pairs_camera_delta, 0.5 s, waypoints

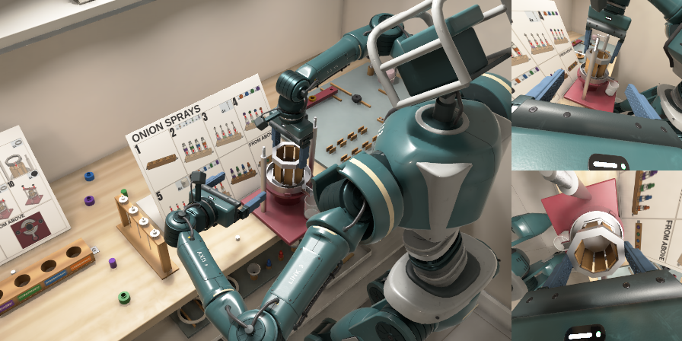R 87 -43 1371, 1 73 69, -66 -51 55, 87. L -35 39 1236, 58 -39 72, 81 37 -45, 109. Base. Camera 1057, -3 -74 -67

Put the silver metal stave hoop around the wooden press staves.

R: rotation rx=-0.1 ry=+0.0 rz=+0.0 grip=+11 | L: position x=+0 y=+0 z=+0 | base forward=+0 left=+0 turn_left=+0.0
